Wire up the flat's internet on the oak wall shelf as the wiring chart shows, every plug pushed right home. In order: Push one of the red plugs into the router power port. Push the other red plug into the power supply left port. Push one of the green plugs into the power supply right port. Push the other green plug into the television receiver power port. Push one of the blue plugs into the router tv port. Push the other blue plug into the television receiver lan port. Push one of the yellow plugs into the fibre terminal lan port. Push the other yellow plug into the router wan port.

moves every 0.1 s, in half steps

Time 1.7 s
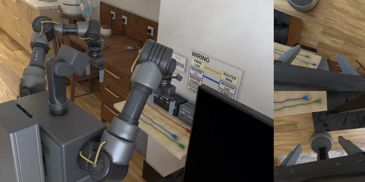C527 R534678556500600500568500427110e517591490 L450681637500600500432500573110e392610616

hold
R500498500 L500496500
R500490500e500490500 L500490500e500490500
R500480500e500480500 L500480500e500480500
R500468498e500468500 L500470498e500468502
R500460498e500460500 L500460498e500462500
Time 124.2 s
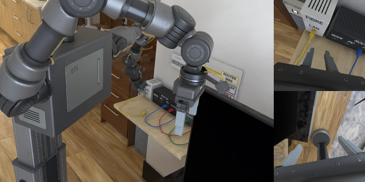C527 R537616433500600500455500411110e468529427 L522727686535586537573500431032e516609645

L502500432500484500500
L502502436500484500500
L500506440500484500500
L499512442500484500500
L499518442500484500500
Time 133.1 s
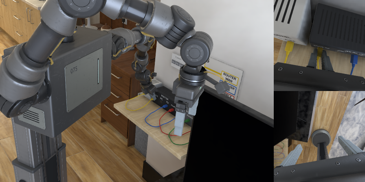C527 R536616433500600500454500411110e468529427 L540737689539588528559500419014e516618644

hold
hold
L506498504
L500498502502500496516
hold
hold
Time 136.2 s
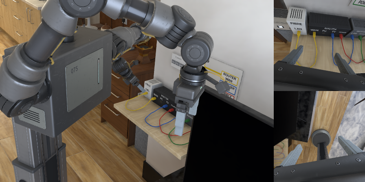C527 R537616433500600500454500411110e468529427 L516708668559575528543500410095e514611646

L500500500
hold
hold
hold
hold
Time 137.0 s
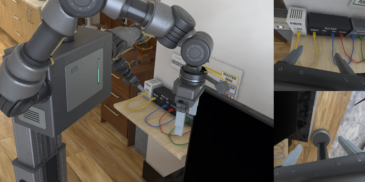C527 R537616433500600500454500411110e468529427 L516708668559576528543500410095e514611646

done
